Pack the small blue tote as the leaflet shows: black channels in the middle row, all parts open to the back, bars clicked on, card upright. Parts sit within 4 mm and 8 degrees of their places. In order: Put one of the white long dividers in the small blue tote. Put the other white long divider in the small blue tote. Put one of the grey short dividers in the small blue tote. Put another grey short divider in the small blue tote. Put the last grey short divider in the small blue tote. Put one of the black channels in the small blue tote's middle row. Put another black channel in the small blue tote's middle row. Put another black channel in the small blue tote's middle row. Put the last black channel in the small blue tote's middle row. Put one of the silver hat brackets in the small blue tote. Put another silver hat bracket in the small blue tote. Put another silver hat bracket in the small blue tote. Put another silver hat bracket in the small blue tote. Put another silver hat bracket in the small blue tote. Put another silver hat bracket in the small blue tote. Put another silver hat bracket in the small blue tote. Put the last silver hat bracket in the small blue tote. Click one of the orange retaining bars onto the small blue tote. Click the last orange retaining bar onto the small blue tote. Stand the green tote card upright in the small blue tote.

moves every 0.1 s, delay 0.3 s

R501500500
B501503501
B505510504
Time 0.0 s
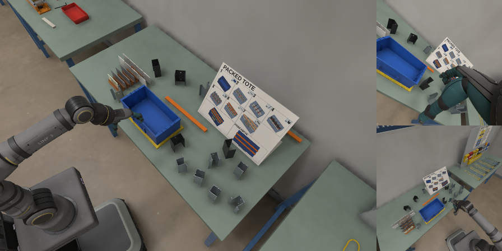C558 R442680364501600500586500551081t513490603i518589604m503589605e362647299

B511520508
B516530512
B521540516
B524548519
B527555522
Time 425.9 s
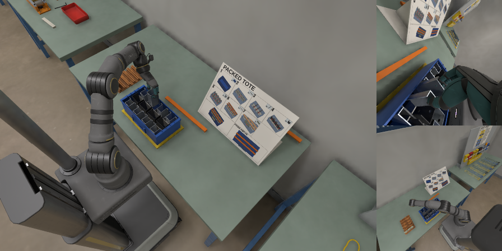C558 R455718434487598487565498424028t513517605i517558606m504558605e426649385

R501500500
R502502500
R502504500t500520495i500487496
R502504499
R501505499
R501505499
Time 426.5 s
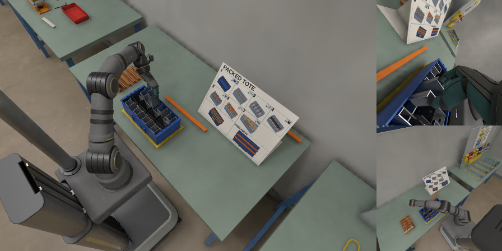C558 R455719434487598487565498424029t513517605i517558606m504558605e426649385

R501506499
R501505499
R501505499
R500505499
R500505499
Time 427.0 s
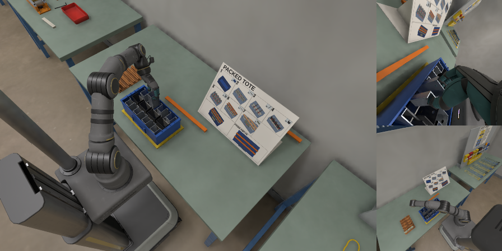C558 R455722434487598487565498424029t512517605i518558605m504558605e426649385

R501505499
R501505499
R501505499
R501505500
R501505500
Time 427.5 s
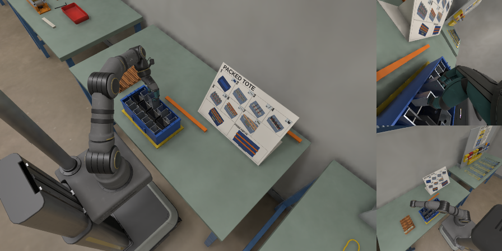C558 R455725434487598487565498424029t512517605i518558605m504558605e426650386

R501505500
R501505499
R501505499
R501506499
R501505499t502520495m499493498
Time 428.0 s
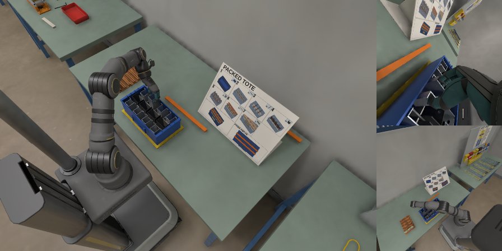C558 R455727434487598487565498424029t512517605i518558605m504558605e426651387

R501505499
R501505500
R500505500
R500505500
R500505499
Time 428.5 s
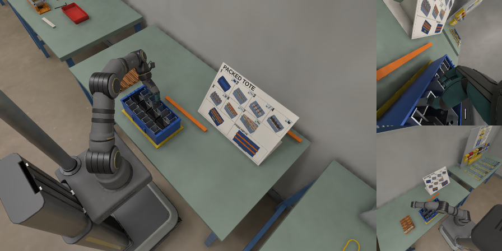C558 R455730434487598487565498424029t512517605i518558605m503558605e426652388

R501506499
R501505499
R500505499
R500504500
R500503500
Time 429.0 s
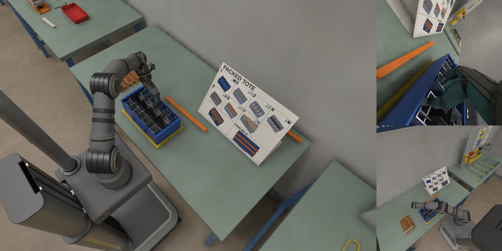C558 R455733434487598487565498424029t513517605i517558605m503558605e426653388

hold
R501499499
hold
hold
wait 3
Rt501518496i500489497m501494498
